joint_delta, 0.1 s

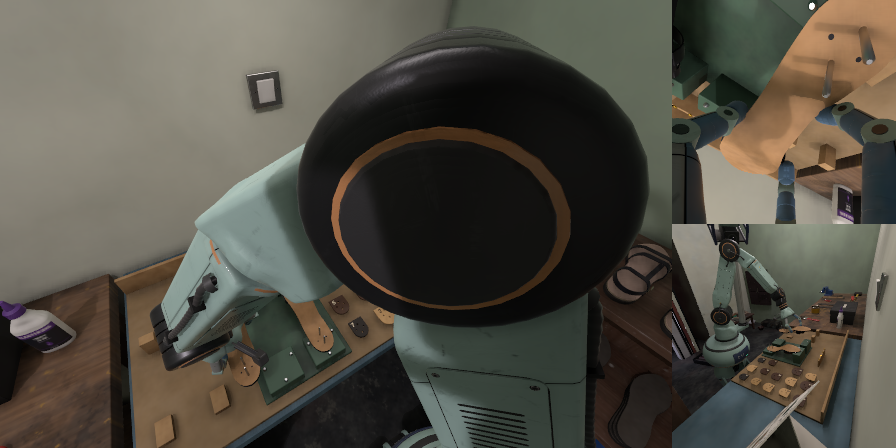R joints -39 12 127 -58 27 -5, 388 222 125, 44 -5 -89, -6 100 -8, 74, tips 0 -46 147, 35 20 146, -40 26 147. Torso joints 280. Base. Camera 43 167 676, 63 -38 -68, -52 -86 0

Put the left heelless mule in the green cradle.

R553473550454462506485t500511498i497494499m504492500 B500500500
